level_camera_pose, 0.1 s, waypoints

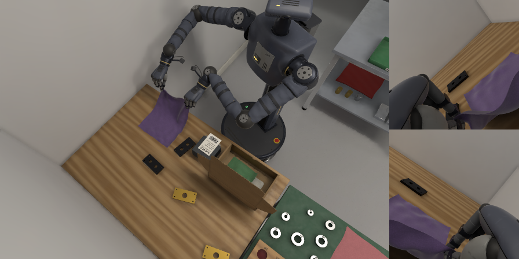R -251 1241 884, -7 92 -38, -52 -35 -77, 0, tips 13 38 125, 17 50 125, 7 45 63, -10 43 56, -22 42 51. L -95 1240 761, -21 94 -27, 69 34 64, 0, tips 16 -40 125, 17 -53 126, 7 -45 63, -10 -43 56, -22 -42 51. Base. Camera 1386, -4 89 44, 100 5 0
R437810471493592462448465423000t500500500i500500500m500500500r500500500l500500500 L476810440479594473569534564000t500500500i500500500m500500500r500500500l500500500 B500500500

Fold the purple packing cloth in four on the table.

R437811471493592463448465423001t504518493i504483493l501499500 L476812440479594473569534564001t501481493i502519492m500500501
